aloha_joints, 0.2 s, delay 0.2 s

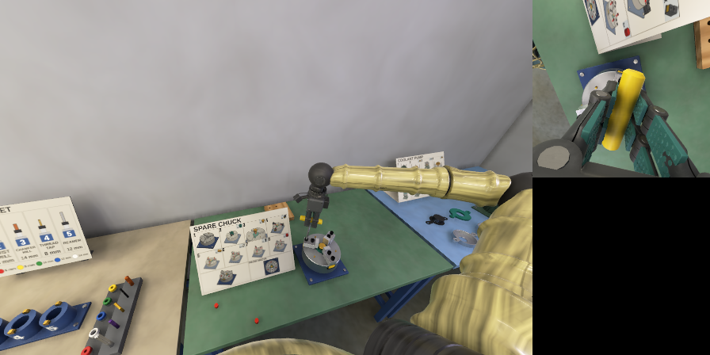R joints 129 80 45 129 91 81 -6, 531 -414 259, 0 1 -100, 78 -62 -1, 20. Torso joints 788. Base. Camera 132 -36 834, 76 -33 -57, -40 -92 0
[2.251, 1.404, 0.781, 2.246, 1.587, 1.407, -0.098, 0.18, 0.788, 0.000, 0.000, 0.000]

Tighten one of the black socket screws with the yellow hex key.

[2.229, 1.399, 0.804, 2.246, 1.587, 1.415, 0.745, 0.00, 0.787, 0.000, 0.000, 0.000]
